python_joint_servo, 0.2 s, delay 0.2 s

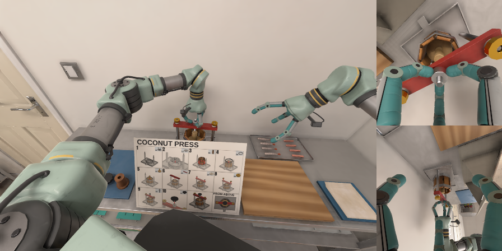R joints 90 23 -74 61 -101 99 38, 630 -64 284, 0 56 -83, -86 42 28, 130, tips 0 -73 147, 63 36 147, -63 36 147. L joints 91 33 -90 70 -125 111 107, 609 242 192, 0 0 -100, -26 96 0, 25, tips 0 22 133, 17 -10 134, -17 -9 134. Torso joints 444. Base. Head 26 40. Camera 105 37 639, 68 33 -65, 44 -90 0
right.servo_j([1.563, 0.407, -1.298, 1.063, -1.770, 1.722, 0.659])
right.gripper.move(0.130)
right.move_thumb(0.000, -0.073, 0.147)
right.move_index(0.063, 0.036, 0.147)
right.move_middle(-0.063, 0.036, 0.147)
left.servo_j([1.594, 0.569, -1.571, 1.230, -2.185, 1.930, 1.873])
left.gripper.move(0.025)
left.move_thumb(0.000, 0.022, 0.133)
left.move_index(0.017, -0.010, 0.134)
left.move_middle(-0.017, -0.009, 0.134)
torso.move(0.444)
base.move(0.000, 0.000, 0.000)
head.move(0.451, 0.700)

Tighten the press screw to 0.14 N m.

right.servo_j([1.563, 0.408, -1.297, 1.068, -1.770, 1.722, 0.662])
right.gripper.move(0.129)
right.move_thumb(0.000, -0.073, 0.146)
right.move_middle(-0.063, 0.037, 0.147)
left.servo_j([1.652, 0.570, -1.687, 1.238, -2.070, 1.844, 0.986])
left.gripper.move(0.007)
left.move_thumb(0.000, 0.008, 0.125)
left.move_index(0.000, 0.000, 0.120)
left.move_middle(0.001, 0.000, 0.120)
